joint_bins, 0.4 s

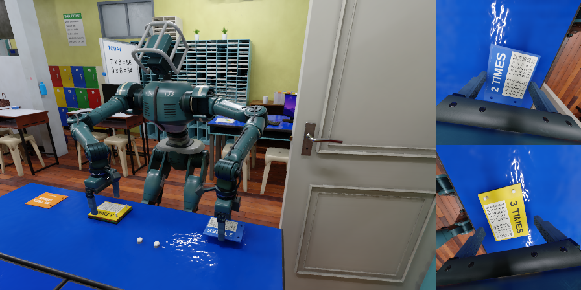R joints 75 10 -88 70 -104 84 -31, 514 -14 52, 0 0 -100, 100 3 0, 104. L joints 86 62 -107 75 94 -69 -75, 490 450 44, 0 0 -100, -100 -4 0, 89. Torso joints 351. Base. Camera 1062 596 540, -90 -28 -33, -30 95 1

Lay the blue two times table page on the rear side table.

123 121 125 119 125 122 127 242 116 125 129 112 131 138 115 196 128 128 128 128
